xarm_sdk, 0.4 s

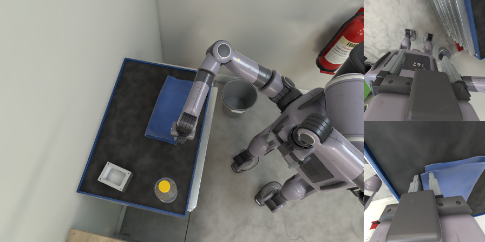R 477 -346 18, 9 -11 -99, 70 -70 14, 26. L 274 -55 293, 0 0 -100, 0 -100 0, 94. Camera 655 -55 1070, -20 -31 -93, -84 54 0
right.set_servo_cartesian([476.8, -346.4, 18.1, 171.8, 0.6, 45.0])
right.set_gripper_position(231)
left.set_servo_cartesian([273.9, -54.7, 293.1, 179.9, 0.0, 0.0])
left.set_gripper_position(850)

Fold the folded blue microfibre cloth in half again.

right.set_servo_cartesian([474.8, -347.9, 7.3, 171.7, 0.8, 45.1])
left.set_servo_cartesian([273.8, -54.9, 293.1, 180.0, 0.0, 0.0])
